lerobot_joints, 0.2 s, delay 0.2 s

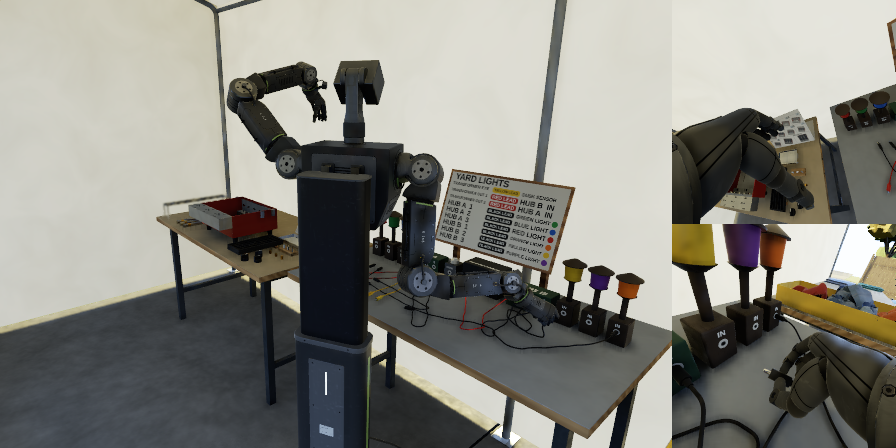R joints -18 -3 55 101 -7 -42 70, 223 -587 877, 49 -18 -86, -27 -96 5, 2, tips 16 28 91, 17 46 92, 5 38 53, -9 36 47, -18 35 43. L joints -8 131 35 97 117 -70 29, 479 306 1465, 0 0 -100, -100 0 0, 81, tips 13 10 103, 18 -89 104, 3 -90 105, -11 -90 102, -24 -88 86. Torso joints 890. Base. Camera -1211 -461 1570, 89 37 -28, 38 -92 0
{"right_j1.pos": -18.3, "right_j2.pos": -2.8, "right_j3.pos": 55.2, "right_j4.pos": 101.3, "right_j5.pos": -7.1, "right_j6.pos": -42.3, "right_j7.pos": 70.1, "right_grip.pos": 2, "right_thumb_x.pos": 15.6, "right_thumb_y.pos": 27.7, "right_thumb_z.pos": 90.6, "right_index_x.pos": 16.7, "right_index_y.pos": 46.1, "right_index_z.pos": 91.9, "right_middle_x.pos": 5.2, "right_middle_y.pos": 38.1, "right_middle_z.pos": 53.0, "right_ring_x.pos": -8.8, "right_ring_y.pos": 36.2, "right_ring_z.pos": 47.2, "right_little_x.pos": -18.1, "right_little_y.pos": 35.1, "right_little_z.pos": 42.6, "left_j1.pos": -8.5, "left_j2.pos": 130.9, "left_j3.pos": 34.6, "left_j4.pos": 96.9, "left_j5.pos": 116.6, "left_j6.pos": -70.2, "left_j7.pos": 29.3, "left_grip.pos": 100, "left_thumb_x.pos": 12.7, "left_thumb_y.pos": 10.4, "left_thumb_z.pos": 103.3, "left_index_x.pos": 17.7, "left_index_y.pos": -89.1, "left_index_z.pos": 104.2, "left_middle_x.pos": 3.3, "left_middle_y.pos": -89.5, "left_middle_z.pos": 105.2, "left_ring_x.pos": -10.6, "left_ring_y.pos": -90.1, "left_ring_z.pos": 102.1, "left_little_x.pos": -23.6, "left_little_y.pos": -87.9, "left_little_z.pos": 85.7, "t1.pos": 889.7, "forward.pos": 0.0, "left.pos": 0.0, "turn_left.pos": 0.0}

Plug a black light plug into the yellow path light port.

{"right_j1.pos": -7.0, "right_j2.pos": -0.9, "right_j3.pos": 54.3, "right_j4.pos": 93.5, "right_j5.pos": -28.8, "right_j6.pos": -48.4, "right_j7.pos": 87.3, "right_grip.pos": 0, "right_thumb_x.pos": 17.0, "right_thumb_y.pos": 38.6, "right_thumb_z.pos": 85.1, "right_index_x.pos": 18.0, "right_index_y.pos": 35.9, "right_index_z.pos": 85.5, "right_middle_x.pos": 5.2, "right_middle_y.pos": 38.2, "right_middle_z.pos": 53.0, "right_ring_x.pos": -8.6, "right_ring_y.pos": 36.0, "right_ring_z.pos": 47.0, "right_little_x.pos": -17.7, "right_little_y.pos": 34.7, "right_little_z.pos": 42.9, "left_j1.pos": -8.5, "left_j2.pos": 130.9, "left_j3.pos": 34.6, "left_j4.pos": 96.9, "left_j5.pos": 116.6, "left_j6.pos": -70.2, "left_j7.pos": 29.3, "left_grip.pos": 100, "left_thumb_x.pos": 12.7, "left_thumb_y.pos": 10.4, "left_thumb_z.pos": 103.3, "left_index_x.pos": 17.7, "left_index_y.pos": -89.1, "left_index_z.pos": 104.2, "left_middle_x.pos": 3.3, "left_middle_y.pos": -89.5, "left_middle_z.pos": 105.2, "left_ring_x.pos": -10.6, "left_ring_y.pos": -90.1, "left_ring_z.pos": 102.1, "left_little_x.pos": -23.6, "left_little_y.pos": -87.9, "left_little_z.pos": 85.7, "t1.pos": 889.9, "forward.pos": 0.1, "left.pos": 0.0, "turn_left.pos": 0.0}
